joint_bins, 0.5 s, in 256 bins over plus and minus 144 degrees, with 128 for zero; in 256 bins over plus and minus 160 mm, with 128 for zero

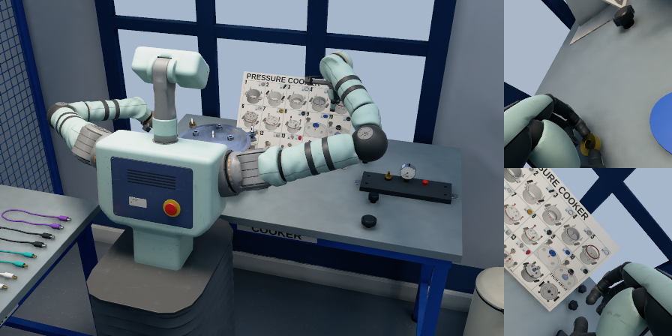R joints 70 107 -32 112 123 -91 61, 464 -377 1143, 0 0 -100, 100 0 0, 9, tips 14 24 91, 15 55 92, 6 36 62. L joints 67 70 -66 90 103 -48 4, 588 267 853, 0 0 -100, -77 64 0, 9, tips 14 -23 90, 15 -53 91, 6 -37 60. Torso joints 204. Base. Camera -1162 -621 1924, 81 26 -52, 29 -96 -1

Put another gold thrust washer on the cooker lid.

128 128 128 128 128 128 128 30 128 128 128 128 128 128 128 128 128 136 131 127 136 125 120 146 0 128 128 128 128 128 128 128 128 126 128 128 128 128
